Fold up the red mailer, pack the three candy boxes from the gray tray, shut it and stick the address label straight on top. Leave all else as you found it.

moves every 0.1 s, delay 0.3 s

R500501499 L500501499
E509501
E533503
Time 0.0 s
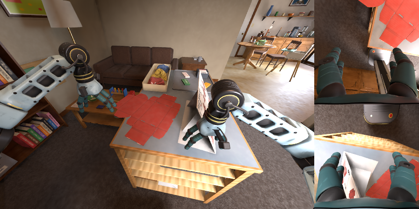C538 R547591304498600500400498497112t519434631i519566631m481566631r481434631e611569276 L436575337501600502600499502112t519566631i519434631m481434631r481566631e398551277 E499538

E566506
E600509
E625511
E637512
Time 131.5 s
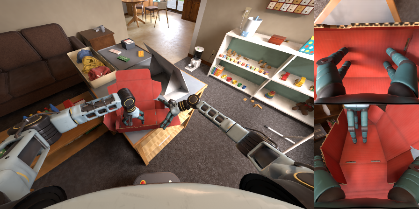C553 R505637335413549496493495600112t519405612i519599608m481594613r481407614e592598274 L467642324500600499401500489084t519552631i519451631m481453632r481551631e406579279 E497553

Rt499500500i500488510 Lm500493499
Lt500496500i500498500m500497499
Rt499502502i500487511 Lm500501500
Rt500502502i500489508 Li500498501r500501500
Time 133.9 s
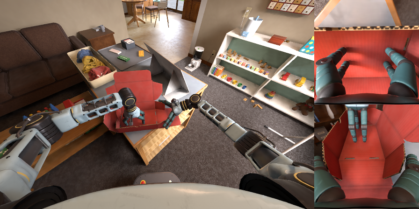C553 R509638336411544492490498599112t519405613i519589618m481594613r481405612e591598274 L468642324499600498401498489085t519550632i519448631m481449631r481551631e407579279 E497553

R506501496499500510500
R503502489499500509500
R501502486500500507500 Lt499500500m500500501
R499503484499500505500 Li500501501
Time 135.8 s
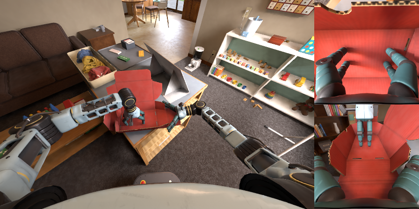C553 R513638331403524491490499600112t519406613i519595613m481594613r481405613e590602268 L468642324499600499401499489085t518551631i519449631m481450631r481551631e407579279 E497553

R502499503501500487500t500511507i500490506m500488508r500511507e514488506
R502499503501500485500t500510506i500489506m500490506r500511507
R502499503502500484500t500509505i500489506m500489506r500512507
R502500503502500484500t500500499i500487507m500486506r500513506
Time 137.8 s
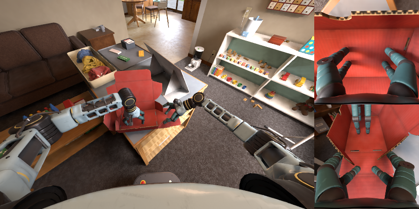C553 R515637334418557493490499600088t519443632i519548634m481514627r481483628e598594273 L468642324499600499401499489079t519548631i519453631m481454631r481547632e407579279 E497553

Rt500511496i500494495m500493501r500506501 Lm500497500
Rt500498500i500513501m500526506r500476505
Rt500489502i500519503m500531504r500472504
Rt500486502 Li500497500
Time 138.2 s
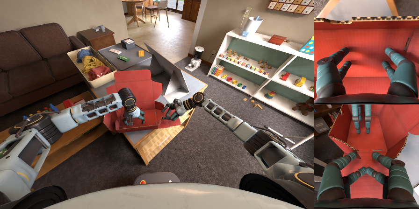C553 R515637333418557493490499600030t519471631i519518630m481505625r481493626e598594273 L468642324499600499401499489079t519549631i519453631m481454631r481547631e407579279 E497553

Rt500489500
hold
Rt500497500
Rt500500501
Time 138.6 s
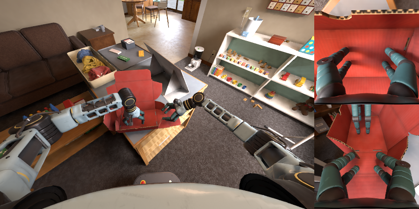C553 R515637334418557493490499600050t519465631i519531631m481529631r481470631e598594273 L468642324499600499401499489079t519549631i519453631m481454631r481547631e407579279 E497553

Rt500501500
R499501496t500503500
R498501492t500504500
R496501488t500504500
R493501487t500503500
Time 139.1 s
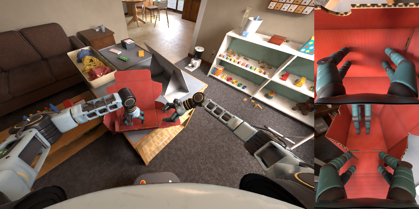C553 R515637333418557493490499599059t519460631i519535631m481535631r481465631e598594273 L468642324499600499401499489079t519549631i519453631m481454631r481547631e407579279 E497553

R489501487t500502500
R486501489t500502500
R483501492
R481501495
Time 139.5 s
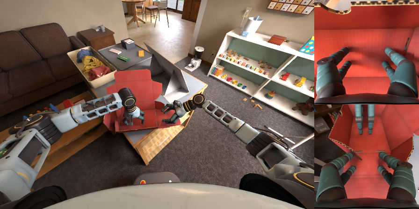C553 R514637330418557493490499600055t518464631i519535631m481535631r481465631e599594271 L468642324499600499401499489079t519549631i519453631m481454631r481547631e407579279 E497553

R478501497
R476501500t500499500
R477501502
R481502503
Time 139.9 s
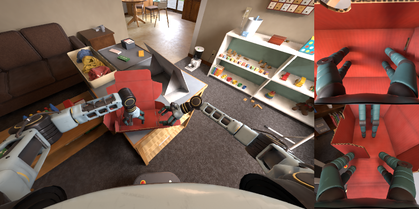C553 R510637327418557493490499600052t518466631i519535631m481535631r481465631e598595271 L468642324499600499401499489079t519549631i519453631m481454631r481547631e407579279 E497553

R488502502
R494501501
Rt501499500
hold
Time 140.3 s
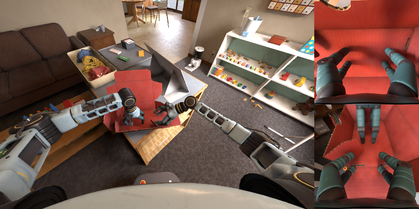C553 R502637328418557492490499599053t518465631i519535631m481535631r481465631e594597273 L468642324499600499401499489079t519549631i519453631m481454631r481547631e407579279 E497553

R499501500
hold
Rt500494500i500505500m500505500r500495500
R504501501t500486499i500511500m500511500r500489500
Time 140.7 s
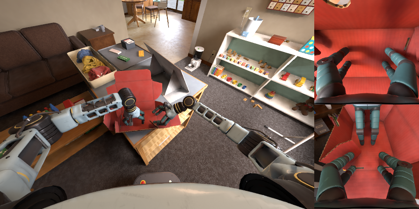C553 R501637328418557493490499600053t519465631i519535631m481535631r481465631e593597273 L468642324499600499401499489079t519549631i519453631m481454631r481547631e407579279 E497553

R510501501t499485499
R519501501t499487499
R526501501
R530501503i500502500
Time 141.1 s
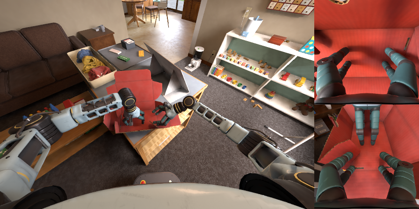C553 R501637328418557493490499600063t519460631i519539631m481539631r481461631e593597273 L468642324499600499401499489079t519548631i519453631m481454631r481547631e407579279 E497553

R531501504t500499500
R531501505500501499500t500504501e516490496
R532500506500502499500t500506501
R531499508500503500500
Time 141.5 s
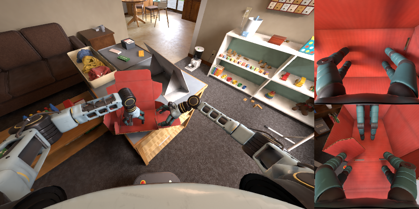C553 R509637329418557493490499600081t518448630i519545631m481546631r481455631e597596271 L468642324499600499401499489079t519548631i519453631m481454631r481547631e407579279 E497553

R529499510500504500500t500503500
R522500515500504501500
R514500521500504501500
R503501528500504502500
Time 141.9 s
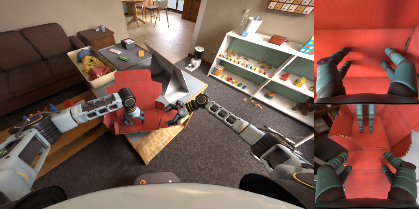C553 R519637331418557494492499600077t518452631i519546631m481546631r481455631e602593269 L468642324499600499401499489079t519549631i519453631m481454631r481547631e407579279 E497553

R493501531500504502500
R484502526500504501500
R479502518
R477502508
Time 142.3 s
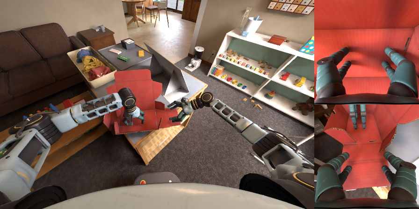C553 R525636337417556498497499600076t518454631i519546631m481546631r481455631e602592271 L468642324499600499401499489079t519549631i519453631m481454631r481547631e407579279 E497553

R479502500
R486501495501500499500
R493501492501499499500
R499501488500498498500
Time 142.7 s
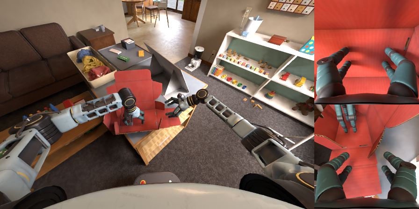C553 R520637344416555500500499600076t518454631i519546631m481546631r481455631e596594275 L468642324499600499401499489079t519549631i519453631m481453631r481547631e407579279 E497553

R500501485500496498500
R498501483500495499500
R496501483500494499500
R493502484500494500500
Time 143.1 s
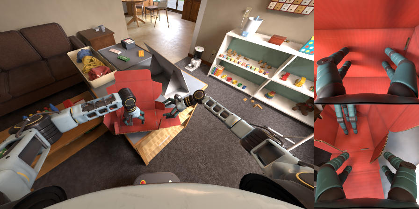C553 R516637342417556500499498600076t518454631i519546631m481546631r481455631e596594275 L468642324499600499401499489079t519549631i519453631m481453631r481547631e407579279 E497553

R491502486500495500500
R488502489500496500500i500499500
R485501492
R482501495
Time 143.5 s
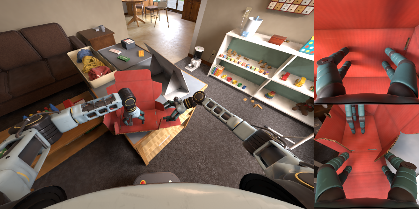C553 R516637336418557496493498600077t518454631i519547631m481546631r481455631e597594273 L468642324499600499401499489079t519549631i519453631m481453631r481547631e407579279 E497553

R480502498
R479502499i500499500
R479502499e491499508
R480501499
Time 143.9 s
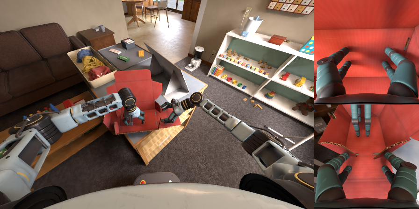C553 R511637333418557493490498599076t518454631i519546631m481546631r481455631e596595274 L468642324499600499401499489079t519549631i519453631m481453631r481547631e407579279 E497553

R481501499
R483501499
R487500500t501501500
R491500500
